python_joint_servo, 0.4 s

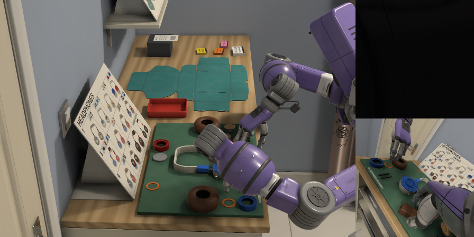R joints 126 38 -75 132 67 -87 70, 438 -20 57, 4 2 -100, 92 39 4, 37, tips 15 21 124, 24 72 125, 7 73 125, -10 40 66. L joints 117 45 -60 77 118 -107 -70, 508 208 78, 0 0 -100, 38 92 0, 31, tips 15 -24 124, 24 -70 125, 6 -70 125, -10 -41 66. Torso joints 353. Base. Camera 537 1467 988, 8 -87 -48, -100 -8 -3
right.servo_j([2.193, 0.664, -1.311, 2.307, 1.164, -1.524, 1.228])
right.gripper.move(0.037)
right.move_thumb(0.015, 0.021, 0.124)
right.move_index(0.024, 0.072, 0.125)
right.move_middle(0.007, 0.073, 0.125)
right.move_ring(-0.010, 0.040, 0.066)
left.servo_j([2.037, 0.794, -1.041, 1.342, 2.066, -1.859, -1.222])
left.gripper.move(0.031)
left.move_thumb(0.015, -0.024, 0.124)
left.move_index(0.024, -0.070, 0.125)
left.move_middle(0.006, -0.070, 0.125)
left.move_ring(-0.010, -0.041, 0.066)
torso.move(0.353)
base.move(0.000, 0.000, 0.000)

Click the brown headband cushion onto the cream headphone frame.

right.servo_j([2.170, 0.665, -1.327, 2.313, 1.130, -1.514, 1.233])
right.move_index(0.024, 0.071, 0.125)
right.move_middle(0.007, 0.072, 0.125)
right.move_ring(-0.010, 0.041, 0.066)
left.move_middle(0.006, -0.069, 0.125)
